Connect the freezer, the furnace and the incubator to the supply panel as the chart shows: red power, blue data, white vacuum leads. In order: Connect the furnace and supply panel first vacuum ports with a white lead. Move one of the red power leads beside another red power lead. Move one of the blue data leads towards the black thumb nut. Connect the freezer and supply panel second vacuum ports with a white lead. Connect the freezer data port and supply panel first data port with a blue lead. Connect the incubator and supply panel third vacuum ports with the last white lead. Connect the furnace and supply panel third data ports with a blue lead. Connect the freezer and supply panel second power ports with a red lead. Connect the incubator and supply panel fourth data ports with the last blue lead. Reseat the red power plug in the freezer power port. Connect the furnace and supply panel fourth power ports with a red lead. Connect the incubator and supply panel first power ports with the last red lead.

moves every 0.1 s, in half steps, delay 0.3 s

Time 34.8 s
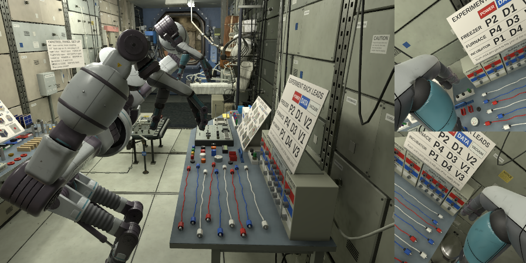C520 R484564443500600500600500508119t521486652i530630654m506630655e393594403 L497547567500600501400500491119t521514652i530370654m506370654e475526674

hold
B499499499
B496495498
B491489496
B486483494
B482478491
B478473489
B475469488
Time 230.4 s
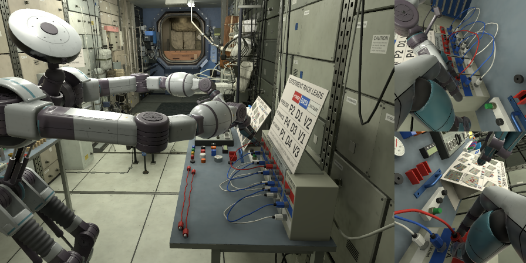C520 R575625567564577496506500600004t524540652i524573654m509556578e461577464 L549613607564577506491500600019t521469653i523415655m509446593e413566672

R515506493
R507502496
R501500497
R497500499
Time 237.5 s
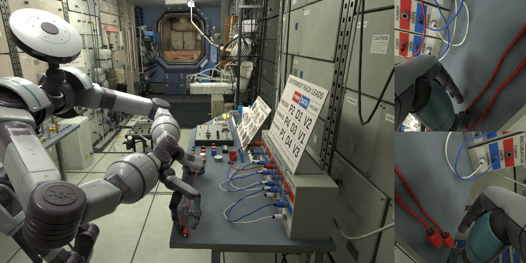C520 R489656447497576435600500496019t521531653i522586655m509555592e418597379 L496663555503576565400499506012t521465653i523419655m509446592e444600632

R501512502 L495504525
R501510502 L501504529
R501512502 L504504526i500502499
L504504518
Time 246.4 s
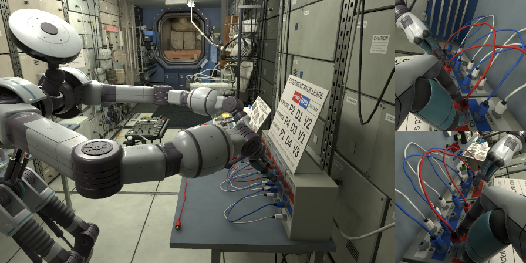C520 R570625477564577497505500600005t523540653i525573657m509556579e440577397 L572626537565576491514499599004t524458653i524424655m509444579e452578630

Li504526490
hold
hold
R515504495500504500500t503531488i506468486 L515506500500494500500t500471489i504529488e504490494
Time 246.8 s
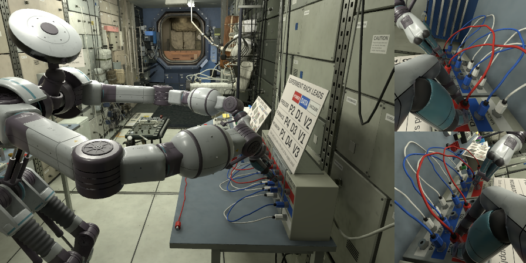C520 R570625477564577497505500600004t522540653i524573656m509556579e440577397 L572626537565576492514499599003t524458653i525424655m509444579e452578630

R523506493500508500500t504534487i507466485 L523506501500488500500t501469487i505532486
R527508491t504534486i507465484 L528506502t501468487i506532486
R530512488t503534486 L531512505
Rt502532487i507463483
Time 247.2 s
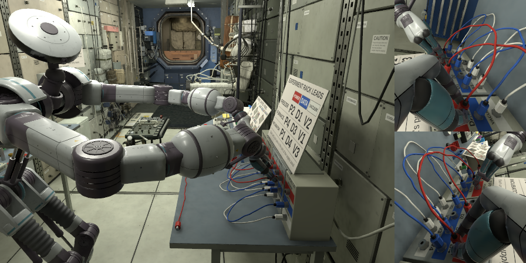C520 R570625477564577496506500600004t522540653i524572656m509556579e440577397 L572627537565576493512499599003t524457653i524424655m509444579e452578629

R524510490500502500500
R513506494 L515506501499498498500
R506502498 L508502498
R500502500 L501500497
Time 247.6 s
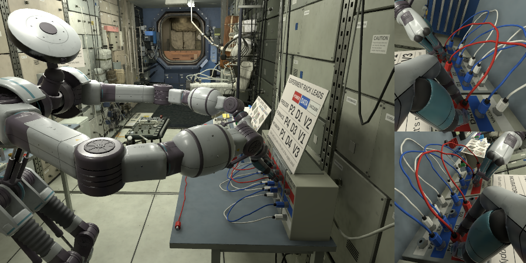C520 R572625477563577495507500600003t523541653i524573656m509556579e441577399 L574627537565576494510499600002t524457653i524424655m509444579e453577628

R497500499 L499500496
R497500499 L499498498
L499498498
Rt503530489i506466485
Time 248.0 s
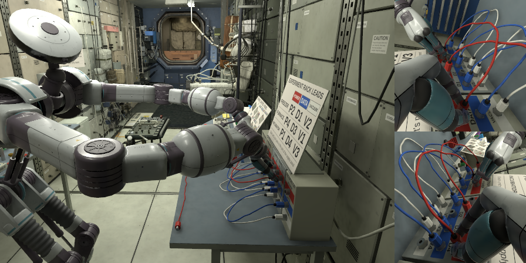C520 R571625477564577495508500600004t522540653i524572656m509556579e441577398 L573627537565576495509499600003t523457653i524424655m509444579e452576629

Rt503524492i505472489m500500499
Rt502517495i503479493m500500498
Rt501509498i502489497m500500499 Lt501483495i503517495
R502498499t500501500i501500500m500500501 L501498497t501500500i500501500
Rt501500500 Lt500501500i500499500
Ri500501500
Rt500500499 Lt500499499i500499499
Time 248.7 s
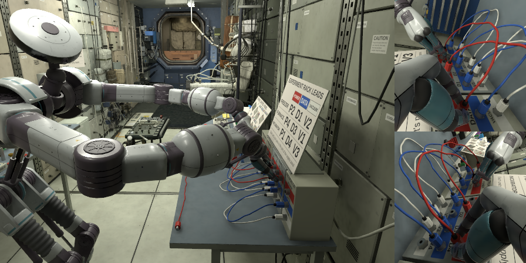C520 R571625477564577495508500600005t521539653i524573657m509556577e440577397 L573627537565576495509499600003t523458653i524424655m509444579e452576630

Rt500499499i500500499 Lt500500499i500499500
R492490501t499495499i499504499m500500501 L492490501t499504499i499495500m500500501
R475470502t499492500i498509498m500501504e486476477 L473470502t498509500i499492500m500499504
R449454499500502500500t500491500i498512497m500498508e474464458 L448456508500498500500t498510500m500501508e475462548
R420452494500508500500i499508499m500498510e460460441 L420452519500492500500t498506500m500504507
